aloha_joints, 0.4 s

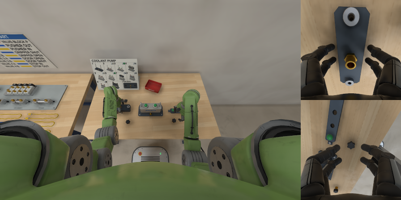R joints 4 -32 52 91 56 -143 -149, 381 -220 144, 0 0 -100, -94 -35 0, 48, tips 18 -32 146, 18 32 147, -18 32 147, -18 -32 147. L joints 11 -2 35 57 145 109 134, 493 273 30, 0 -1 -100, -100 0 0, 76, tips 18 46 147, 18 -46 147, -18 -46 147, -18 46 147. Torso joints 844. Base. Head 0 60. Camera 99 0 854, 50 0 -87, 0 -100 0
[0.184, -0.039, 0.605, 0.999, 2.534, 1.907, 2.347, 0.60, 0.018, 0.046, 0.147, 0.018, -0.046, 0.147, -0.018, -0.046, 0.147, -0.018, 0.046, 0.147, 0.075, -0.566, 0.911, 1.587, 0.975, -2.492, -2.594, 0.38, 0.018, -0.032, 0.146, 0.018, 0.032, 0.147, -0.018, 0.032, 0.147, -0.018, -0.032, 0.147, 0.844, 0.000, 0.000, 0.000, -0.001, 1.046]

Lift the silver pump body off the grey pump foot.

[0.185, -0.092, 0.699, 1.059, 2.455, 2.056, 2.269, 0.61, 0.018, 0.046, 0.147, 0.018, -0.046, 0.147, -0.018, -0.046, 0.147, -0.018, 0.046, 0.147, 0.075, -0.570, 0.922, 1.588, 0.988, -2.507, -2.581, 0.38, 0.018, -0.032, 0.147, 0.018, 0.032, 0.147, -0.018, 0.032, 0.147, -0.018, -0.032, 0.147, 0.840, 0.000, 0.000, 0.000, 0.000, 1.044]
